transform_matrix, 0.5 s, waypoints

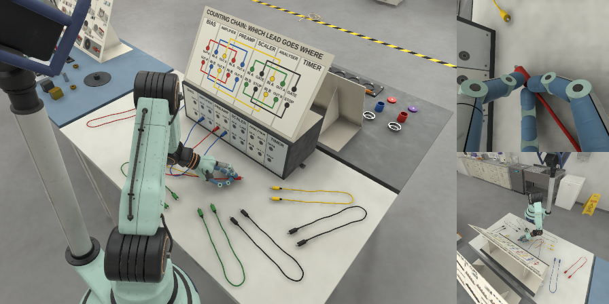R 433 125 15, 53 -65 -54, -34 42 -84, 8, tips 0 -20 147, 8 -3 140, -7 -3 140. Base. Camera -130 -355 925, 52 46 -72, 66 -75 0
matrix: -0.774 -0.342 0.533 0.433 -0.634 0.420 -0.650 0.125 -0.002 -0.841 -0.542 0.015; gripper: 0.008; thumb: 0.000 -0.020 0.147; index: 0.008 -0.003 0.140; middle: -0.007 -0.003 0.140
base: 0.000 0.000 0.000

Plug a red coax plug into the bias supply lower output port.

matrix: -0.751 -0.376 0.542 0.438 -0.660 0.429 -0.617 0.143 0.000 -0.821 -0.570 0.049; gripper: 0.013; thumb: 0.000 -0.019 0.147; index: -0.011 -0.005 0.128; middle: 0.011 -0.005 0.129
